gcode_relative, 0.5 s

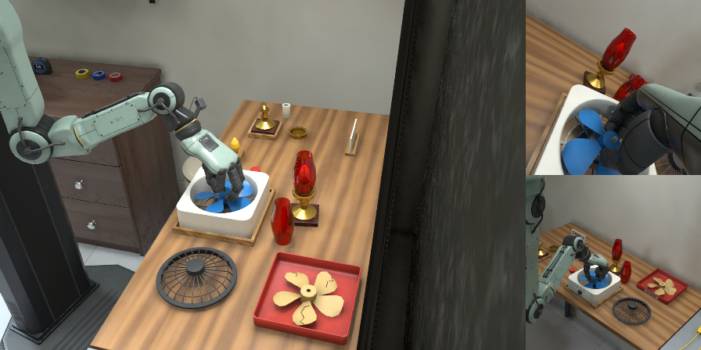R 498 168 74, 3 -1 -100, 99 -10 3, 25, tips 19 32 148, 31 76 150, 8 77 149, -14 51 68. Base. Camera 1110 -682 897, -41 69 -60, 88 48 -4

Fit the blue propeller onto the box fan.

G91 G1 X-0.1 Y0.0 Z-1.6 A0.0 B0.0 C0.0 S23.9
M100 (thumb) -1.4 -13.7 3.0
M100 (index) 1.2 6.8 1.9
M100 (middle) 0.3 6.4 2.0
